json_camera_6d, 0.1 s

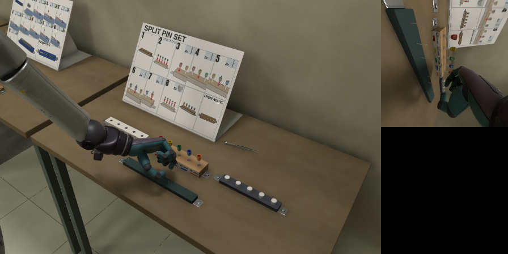R -55 126 938, 66 75 -3, 59 -49 64, 8, tips 18 31 106, 18 63 108, 6 44 74, -10 40 66, -21 39 59. Base. Camera 725, 0 -79 -61
{"arm": {"position": [-0.055, 0.126, 0.938], "rotation": [-0.470, 0.436, 0.767, 0.589, -0.492, 0.641], "gripper": 0.008, "thumb": [0.018, 0.031, 0.106], "index": [0.018, 0.063, 0.108], "middle": [0.006, 0.044, 0.074], "ring": [-0.010, 0.040, 0.066], "little": [-0.021, 0.039, 0.059]}, "base": [0.000, 0.000, 0.000]}

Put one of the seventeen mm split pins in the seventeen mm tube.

{"arm": {"position": [-0.054, 0.152, 0.955], "rotation": [-0.516, 0.378, 0.769, 0.590, -0.494, 0.639], "gripper": 0.009, "thumb": [0.018, 0.031, 0.106], "index": [0.018, 0.063, 0.107], "middle": [0.006, 0.044, 0.074], "ring": [-0.010, 0.040, 0.066], "little": [-0.021, 0.039, 0.060]}, "base": [0.000, 0.000, 0.000]}
